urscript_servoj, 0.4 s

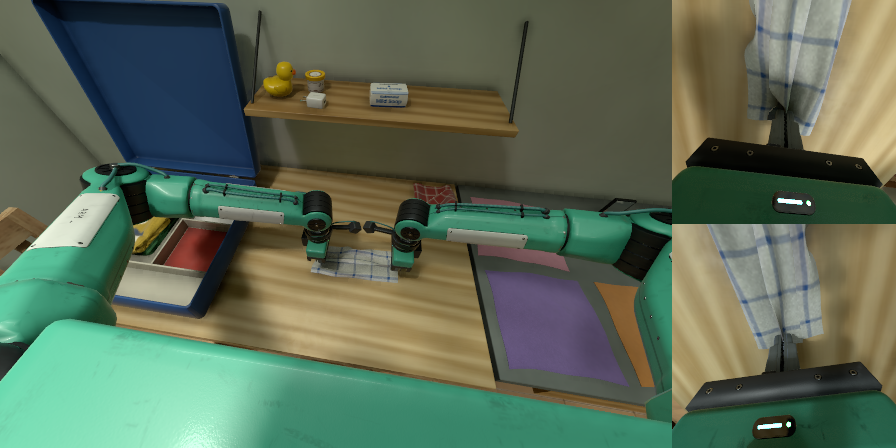R joints 75 33 -102 108 71 -75 -10, 495 -101 20, 0 1 -100, 100 0 0, 2. L joints 72 34 -99 109 69 -77 -11, 490 108 18, 0 -1 -100, -100 0 0, 2. Torso joints 643. Base. Head 9 52. Camera 130 11 647, 61 9 -79, 15 -99 0
servoj([1.3144, 0.5692, -1.7839, 1.8867, 1.2398, -1.3054, -0.1815]) # right
rq_move(251) # right
servoj([1.2617, 0.5988, -1.7287, 1.9068, 1.2066, -1.3367, -0.1986]) # left
rq_move(250) # left
set_torso([0.643])
set_base([0.000, 0.000, 0.0000])
set_head([0.1517, 0.8995])

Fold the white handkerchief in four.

servoj([1.3507, 0.5922, -1.8060, 2.0043, 1.1440, -1.3180, -0.0696]) # right
rq_move(255) # right
servoj([1.2796, 0.6269, -1.7366, 2.0298, 1.0998, -1.3621, -0.0903]) # left
rq_move(255) # left
set_head([0.1490, 0.8991])
